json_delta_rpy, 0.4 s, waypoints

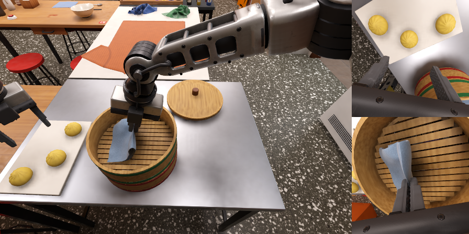R 389 127 951, 0 28 -96, 3 -96 -28, 3. L 357 395 962, 0 0 -100, 78 -63 0, 74. Base. Head 2 50. Camera 117 3 1324, 64 2 -77, 3 -100 0

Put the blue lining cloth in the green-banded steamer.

{"right": {"position": {"x": 0.7, "y": -20.9, "z": -22.6}, "rotation": {"roll": 1.3, "pitch": 0.0, "yaw": 0.0}, "grip": 0.00}, "left": {"position": {"x": -0.1, "y": -0.2, "z": 0.0}}, "base": {"forward": 0.2, "left": 0.1, "turn_left": 0.0}}
